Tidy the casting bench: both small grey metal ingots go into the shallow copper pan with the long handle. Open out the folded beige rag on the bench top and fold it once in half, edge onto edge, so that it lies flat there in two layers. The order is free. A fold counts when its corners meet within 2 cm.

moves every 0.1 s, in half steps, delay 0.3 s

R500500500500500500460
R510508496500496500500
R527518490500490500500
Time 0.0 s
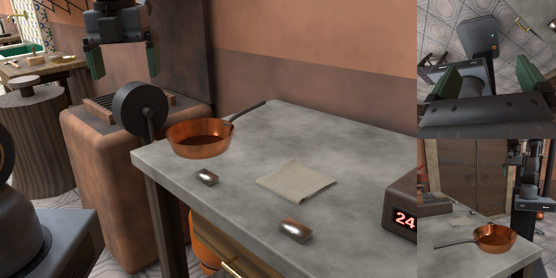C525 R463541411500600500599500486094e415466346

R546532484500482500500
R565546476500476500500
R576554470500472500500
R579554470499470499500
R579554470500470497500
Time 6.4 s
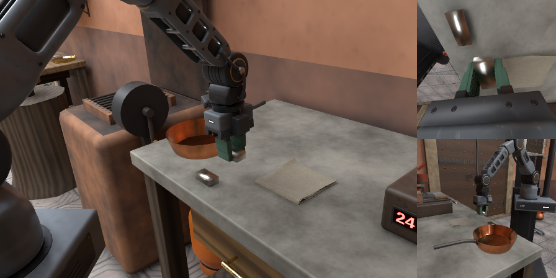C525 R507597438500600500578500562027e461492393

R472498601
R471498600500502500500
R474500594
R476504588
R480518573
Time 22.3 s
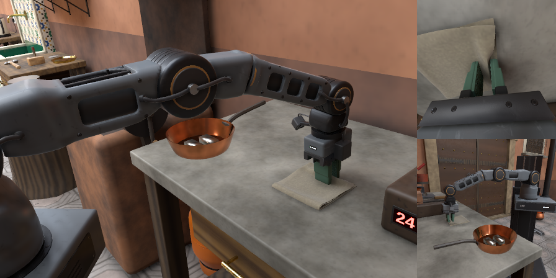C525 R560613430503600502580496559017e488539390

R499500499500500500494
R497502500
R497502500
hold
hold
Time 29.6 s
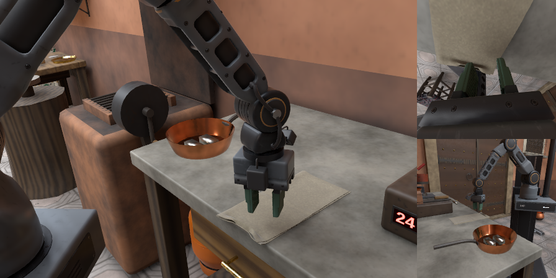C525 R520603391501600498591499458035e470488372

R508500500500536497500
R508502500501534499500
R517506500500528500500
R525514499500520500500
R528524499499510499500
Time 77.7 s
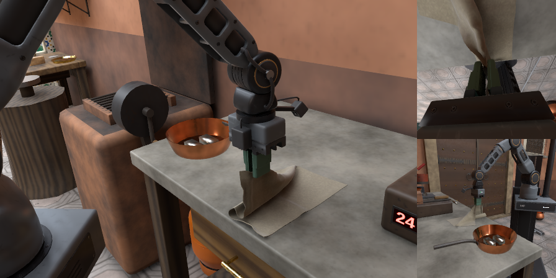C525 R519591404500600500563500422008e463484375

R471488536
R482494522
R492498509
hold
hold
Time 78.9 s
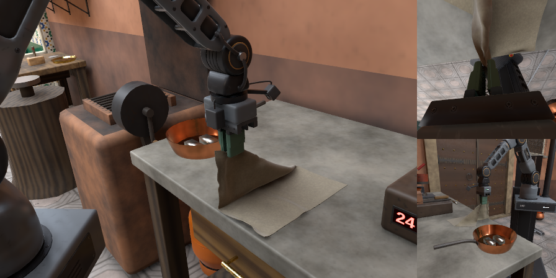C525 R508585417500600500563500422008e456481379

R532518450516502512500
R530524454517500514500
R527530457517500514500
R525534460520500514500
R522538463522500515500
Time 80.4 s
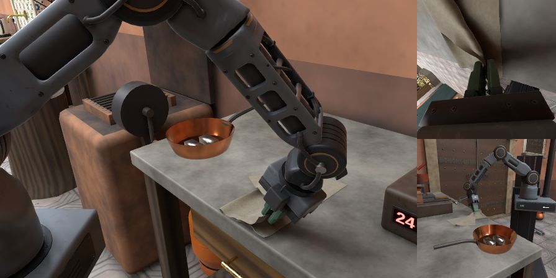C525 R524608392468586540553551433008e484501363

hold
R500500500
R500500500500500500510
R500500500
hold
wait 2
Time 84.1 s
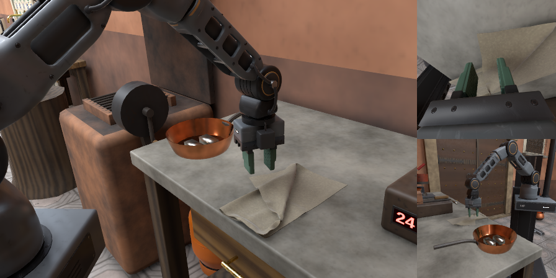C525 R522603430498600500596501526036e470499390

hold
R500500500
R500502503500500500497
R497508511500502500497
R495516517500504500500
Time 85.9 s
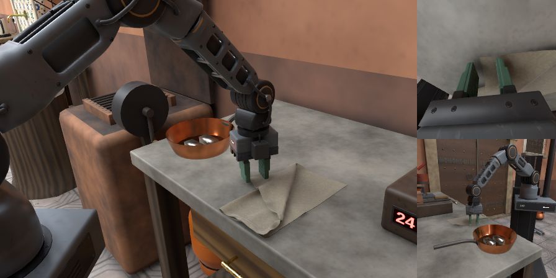C525 R520611435499600499597501525033e472506395

R500506500
hold
R500504500
R500504500
R500504500
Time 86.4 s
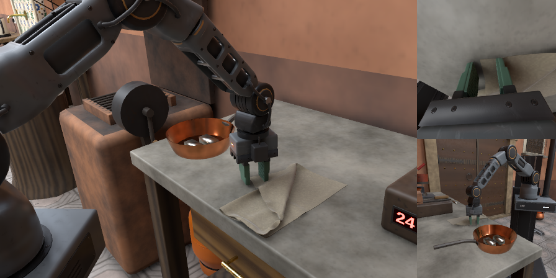C525 R520613435499600499597502525033e472506396

R500500500
hold
hold
hold
hold
hold
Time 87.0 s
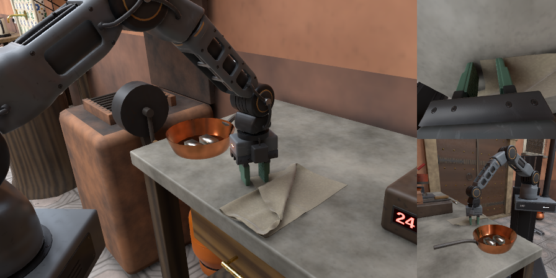C525 R520613435499600499597501525033e472507396

R500500500500500500496
hold
R499502499
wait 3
R500500500500500500494
R501502501
R506502503500500500495
R506500503
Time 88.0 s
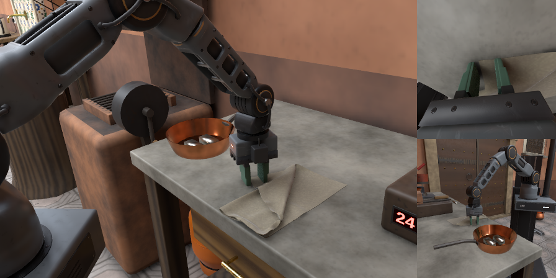C525 R520614435499600499597501525025e472507396

R506500500
R507502501
hold
R504500501
hold
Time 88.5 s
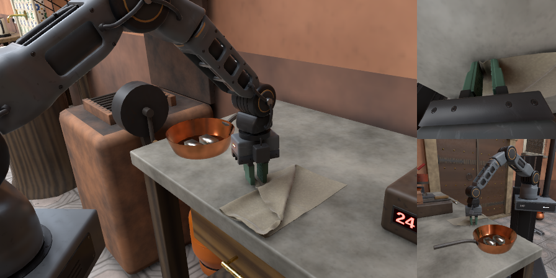C525 R521614435499600499597501525018e472507396

hold
hold
R501502501500500500492
R503500500500500500491
R504500501499500501491
R504500501499500501494
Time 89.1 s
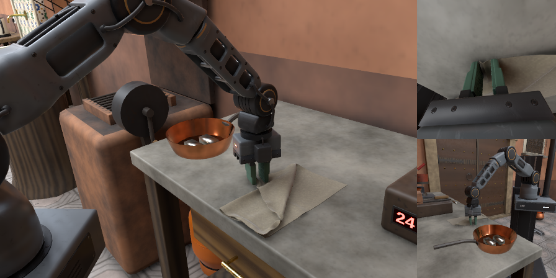C525 R522614435499600499597501525018e473508396

R504500501
R503500500500500500495
hold
hold
hold
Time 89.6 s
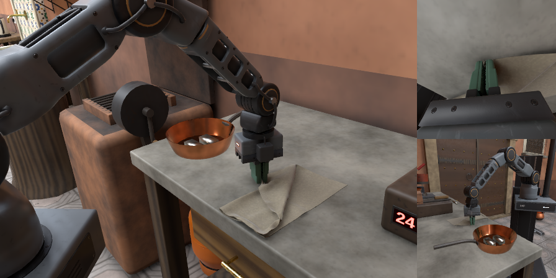C525 R523613436498600499597502525002e473509396

R500498500500502500500
R507482498501508499500
R515464495501514499500
R521458493501518499500
R524462492501520499500
R527468492500526500500
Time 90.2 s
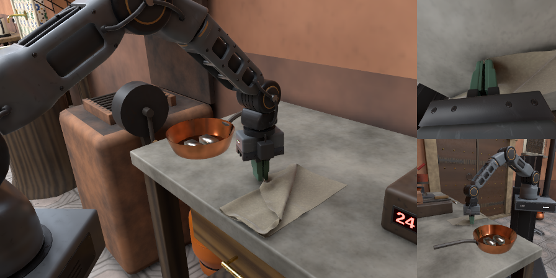C525 R524611435499600499598501521002e473508395

R532472489500532500500
R536476485500534500500
R541478484500536500500
R542484485501536504500
R541492486503534508500
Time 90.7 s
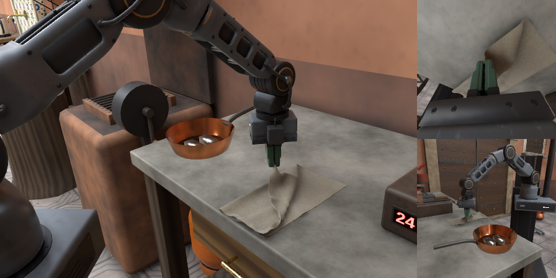C525 R531602433500600500600500500002e474505392

R541500486504534510500
R541502486504534510500
R539506488503534511500
R537508488504534513500
R539514488507532513500
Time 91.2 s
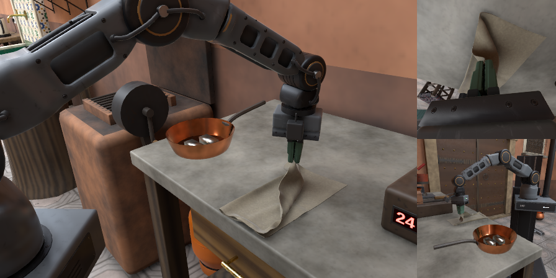C525 R543599429494600503593507464002e480511389

R541518486512530514500
R537522491516530512500
R530522492516528510500
R521518495514522505500
R517514497513516501500
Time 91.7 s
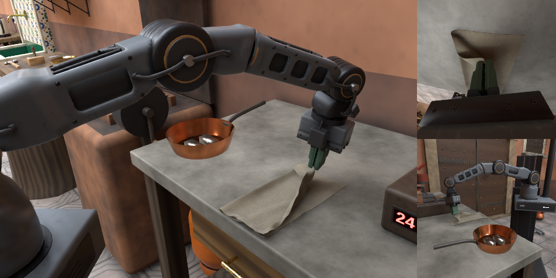C525 R553602426484598512578520441002e488528385

R518516495514512497500
R520518494513510496500
R517518497510508496500
R516516498510506496500
R507510498
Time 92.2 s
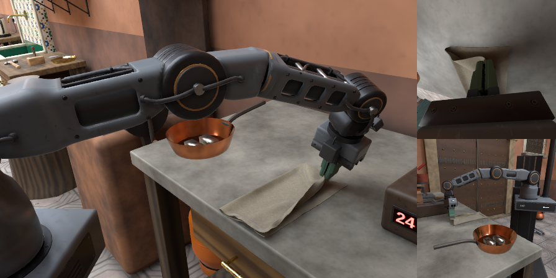C525 R560607425485594529564532431002e492536381

R501504499
hold
R500500500
hold
hold
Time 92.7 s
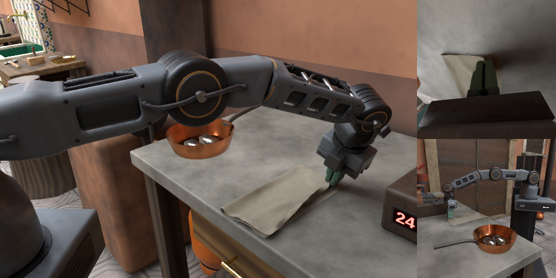C525 R562610424488593535563534430002e492538379

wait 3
R500500500500502500512
hold
R500500500500500500500
hold
hold
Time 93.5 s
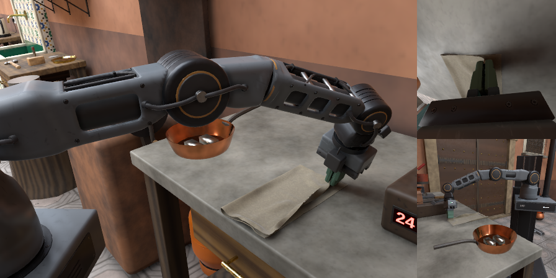C525 R562610424488593535562534430002e492538379

hold
R500494500
R500484497
R500478494497500500500
R499484496490500499500
R496490501482502496500
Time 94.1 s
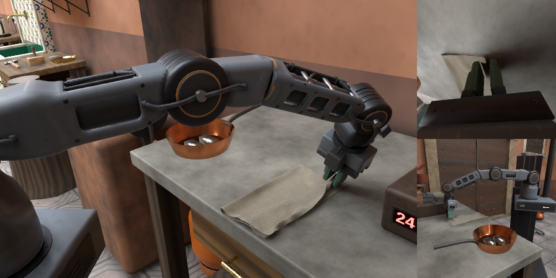C525 R562609424488593535562534430014e492538379

R492494506474502495500
R489494506467502494500
R487494510467502491500
R489496512471502489500
R489498512480502489500
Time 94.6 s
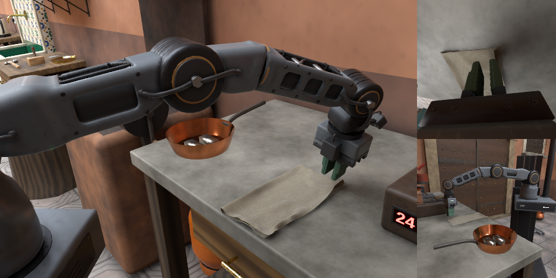C525 R561606424491597523563524426014e491534382

R492500509489500492500
R496500504
hold
hold
hold
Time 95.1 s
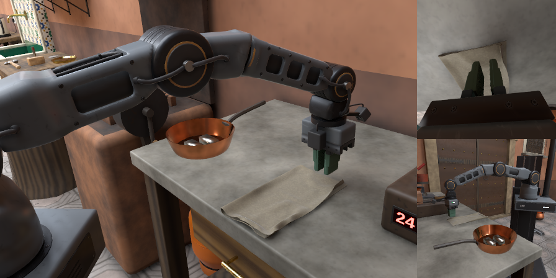C525 R558605427500600501563500422014e487530388

R484478490499502501540
R468456478499502501540
R450444466499502499540
R433450455500502500540
R423462451499502501540
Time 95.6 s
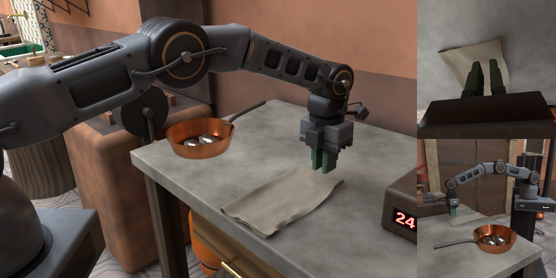C525 R556602425500600500562500422014e486527388

R417472445499502501540
R415478444500502500540
R417480445500502500540
R425482451499502501539
R440486459
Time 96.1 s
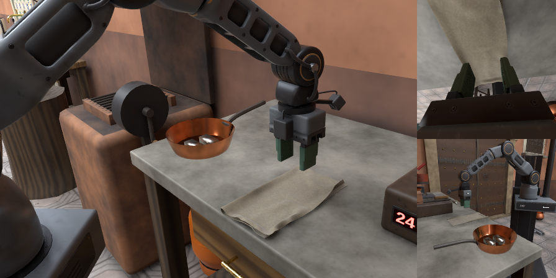C525 R539592413500600499561500421046e475498381

R461490474
R480494486
R493498496
hold
hold
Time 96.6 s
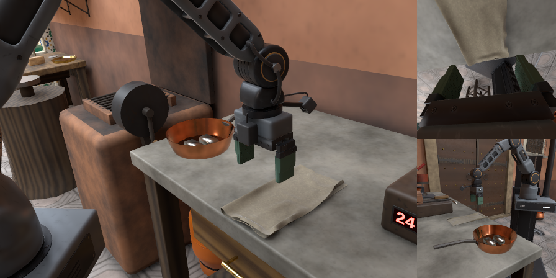C525 R521588401500600499560499420094e463483373

R519510512500498500460
R539522526500498500460
R559532540499498499460
R572536549499498499500
R576540554499498499460
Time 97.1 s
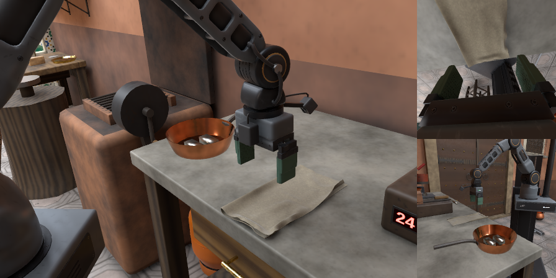C525 R523589402500600499560499420094e464484374

R579542554500498497460
R579540554500496497460
R575540552500496497460
R566540547500498497463
R554538536500498497500
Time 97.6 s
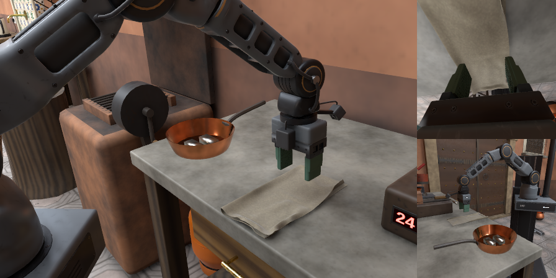C525 R543599416501600498562498422055e478502383

R539536526
R524532518
R513518510
hold
hold
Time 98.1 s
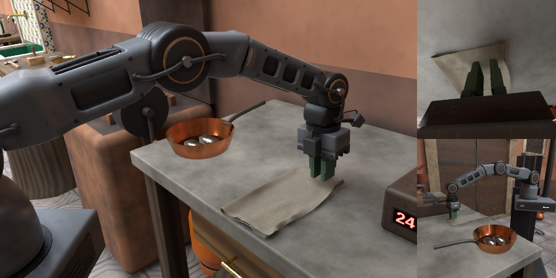C525 R557610426502600497564497423014e486529389

hold
hold
R500502500
R500504500
R500506500
R500506500497502500500
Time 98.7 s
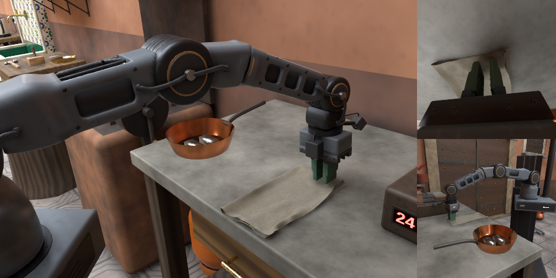C525 R558611427502600498564497423014e487534390

R500506500
hold
R500504500
R500504500
R500504500
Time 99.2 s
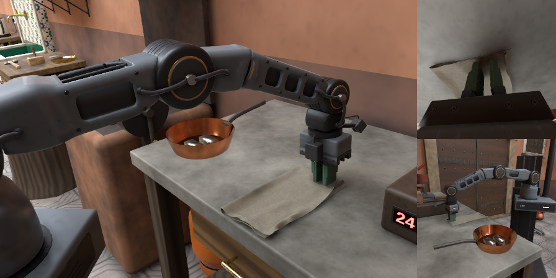C525 R558613427502600496563496422014e487535390

R500504500
hold
R500500500
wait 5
R500500500500500500512
R500502500
hold
hold
hold
R500502500
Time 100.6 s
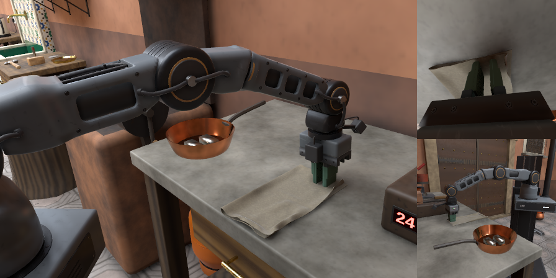C525 R558613427502600496563496422014e487536390

R501502499500500500512
R504502493
R507502490500500500515
R508502489
R508502489
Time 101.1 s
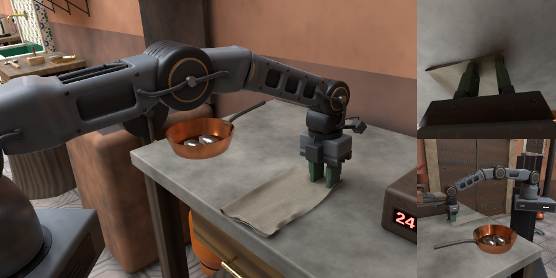C525 R558613427502600497563496422034e487536390

R508502489
R508490489
R506464494
R501450499
R499468501
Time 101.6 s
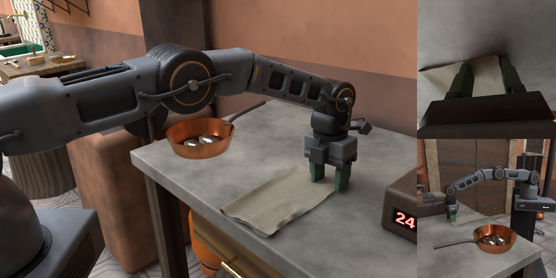C525 R561613424502600497563496422049e488537388

hold
hold
hold
R494476497500500500540
R490452493501500501540
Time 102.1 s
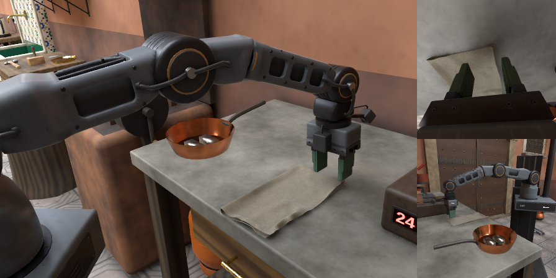C525 R561606424502600497563496422049e488532388

R484428490504500501540
R481418490503500503540
R481418490503500503532
R484434490
R490456493501500501500
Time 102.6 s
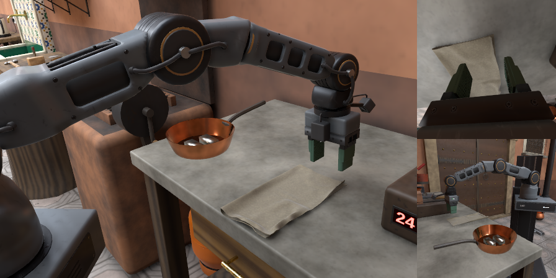C525 R559597422502600498563497422062e486523386

R494478497
R497492500
hold
hold
hold
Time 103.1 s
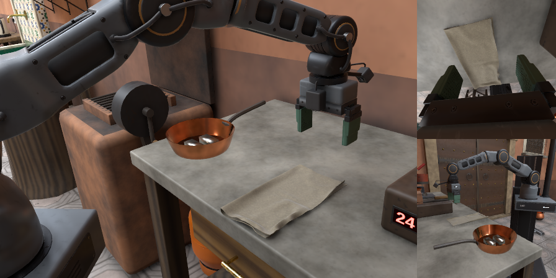C525 R556582420501600500563499422094e482510384

hold
hold
hold
hold
hold
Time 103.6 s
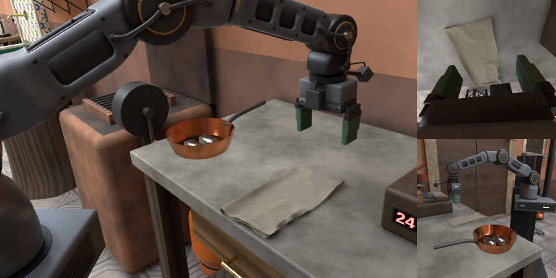C525 R556581421500600500563500422094e482510384

hold
hold
hold
